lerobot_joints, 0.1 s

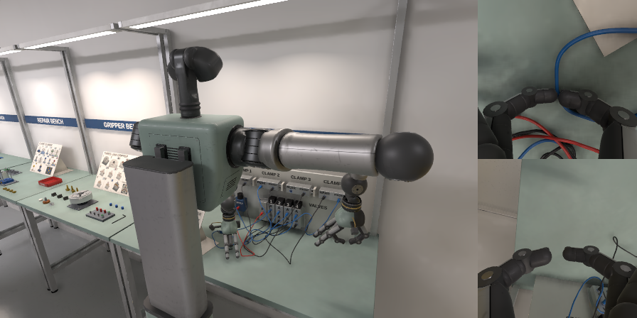R joints 67 111 -88 136 -66 -8 2, 253 -467 220, 7 3 -100, -35 94 0, 12, tips 0 -16 129, 23 102 129, 0 14 131, -23 103 129. L joints 64 20 -114 101 -61 -23 27, 310 56 -1, -12 -4 -99, 78 62 -12, 1, tips 0 11 127, 23 -102 129, 0 -8 130, -23 -103 129. Torso joints 924. Base. Camera -587 -534 793, 83 47 -31, 48 -87 -5
{"right_j1.pos": 67.2, "right_j2.pos": 111.3, "right_j3.pos": -87.9, "right_j4.pos": 135.5, "right_j5.pos": -65.9, "right_j6.pos": -8.1, "right_j7.pos": 2.2, "right_grip.pos": 9, "right_thumb_x.pos": 0.0, "right_thumb_y.pos": -15.6, "right_thumb_z.pos": 128.9, "right_index_x.pos": 23.0, "right_index_y.pos": 102.4, "right_index_z.pos": 128.9, "right_middle_x.pos": 0.0, "right_middle_y.pos": 13.6, "right_middle_z.pos": 130.7, "right_ring_x.pos": -23.0, "right_ring_y.pos": 102.6, "right_ring_z.pos": 129.0, "left_j1.pos": 63.6, "left_j2.pos": 19.8, "left_j3.pos": -113.6, "left_j4.pos": 101.1, "left_j5.pos": -60.7, "left_j6.pos": -23.4, "left_j7.pos": 26.5, "left_grip.pos": 0, "left_thumb_x.pos": 0.0, "left_thumb_y.pos": 10.5, "left_thumb_z.pos": 126.7, "left_index_x.pos": 23.0, "left_index_y.pos": -102.3, "left_index_z.pos": 129.1, "left_middle_x.pos": 0.0, "left_middle_y.pos": -7.7, "left_middle_z.pos": 130.0, "left_ring_x.pos": -23.0, "left_ring_y.pos": -102.6, "left_ring_z.pos": 129.0, "t1.pos": 923.9, "forward.pos": 0.0, "left.pos": 0.0, "turn_left.pos": 0.0}

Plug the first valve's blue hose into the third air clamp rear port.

{"right_j1.pos": 67.2, "right_j2.pos": 111.3, "right_j3.pos": -87.8, "right_j4.pos": 135.6, "right_j5.pos": -66.0, "right_j6.pos": -8.0, "right_j7.pos": 2.2, "right_grip.pos": 9, "right_thumb_x.pos": 0.0, "right_thumb_y.pos": -15.4, "right_thumb_z.pos": 128.8, "right_index_x.pos": 23.0, "right_index_y.pos": 102.1, "right_index_z.pos": 129.7, "right_middle_x.pos": 0.0, "right_middle_y.pos": 14.1, "right_middle_z.pos": 130.3, "right_ring_x.pos": -23.0, "right_ring_y.pos": 103.1, "right_ring_z.pos": 128.7, "left_j1.pos": 63.3, "left_j2.pos": 19.8, "left_j3.pos": -113.7, "left_j4.pos": 100.6, "left_j5.pos": -60.4, "left_j6.pos": -23.1, "left_j7.pos": 26.2, "left_grip.pos": 0, "left_thumb_x.pos": 0.0, "left_thumb_y.pos": 9.1, "left_thumb_z.pos": 128.6, "left_index_x.pos": 23.0, "left_index_y.pos": -102.6, "left_index_z.pos": 128.9, "left_middle_x.pos": 0.0, "left_middle_y.pos": -3.7, "left_middle_z.pos": 130.1, "left_ring_x.pos": -23.0, "left_ring_y.pos": -102.9, "left_ring_z.pos": 128.8, "t1.pos": 923.6, "forward.pos": 0.1, "left.pos": -0.1, "turn_left.pos": 0.0}
